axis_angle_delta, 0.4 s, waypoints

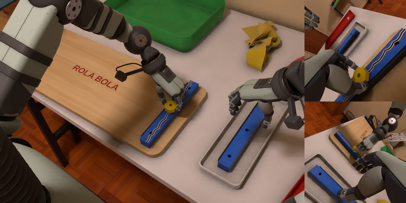R 488 -120 922, 0 0 -100, -1 100 0, 58, tips 13 4 105, 18 75 105, 3 75 105, -10 75 102. L 489 95 820, 0 0 -100, -3 100 0, 17, tips 11 -19 104, 13 -59 105, 6 -37 53, -8 -36 47. Base. Camera 39 -258 1485, 49 45 -75, 61 -79 -8

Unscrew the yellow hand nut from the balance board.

right position: 0.0 0.0 0.0; gripper: 5.8; thumb: 0.0 -0.1 0.0; index: 0.0 -0.1 0.0; middle: 0.0 0.0 0.0; ring: 0.0 -0.1 0.0
left position: 0.1 0.0 0.1; rotation: 0.00 0.01 1.00 23.3; gripper: 0.2; thumb: 0.2 -1.4 -0.3; index: 0.1 1.3 -0.4; middle: 0.0 0.0 0.0; ring: 0.0 0.0 0.0
base: 0.0 0.0 0.0
